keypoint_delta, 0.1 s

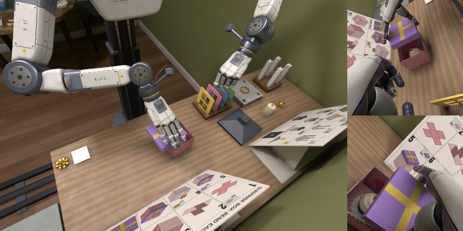R 12 549 349, 2 100 -4, 65 -5 -76, 96, tips 15 0 124, 26 138 104, 4 122 123, -16 137 106, -34 114 95. L 228 467 510, 0 100 0, 70 0 71, 15, tips 17 -25 106, 17 -68 108, 6 -44 74, -10 -40 66, -22 -39 60. Camera 687, 6 80 60, 100 -8 0

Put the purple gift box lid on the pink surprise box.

R524506516501501500500500499t500503501i500500500m500496501r500500500l500501499 L500500500503500503497500497t500500500i500500500m500500500r500499500l501500500
